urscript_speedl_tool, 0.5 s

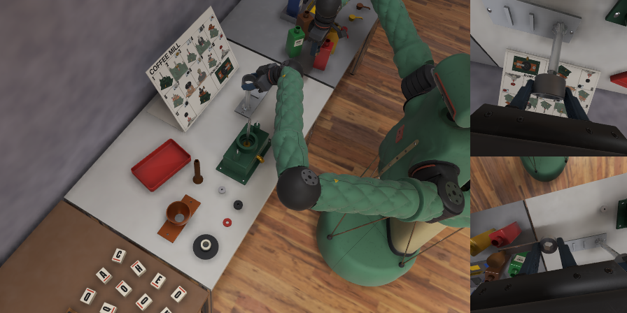R 358 1142 1160, 0 100 0, -51 0 -86, 34. L 108 1214 1052, -63 68 37, -51 0 -86, 58. Camera 1384, 4 86 51, 100 -4 0

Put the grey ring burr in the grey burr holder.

speedl(in_tool([-0.001, 0.000, 0.000, 0.00, 0.00, 0.00]), a=5) # right
rq_move(254) # right
speedl(in_tool([0.052, 0.000, 0.048, 0.00, 0.00, 0.00]), a=5) # left
rq_move(145) # left
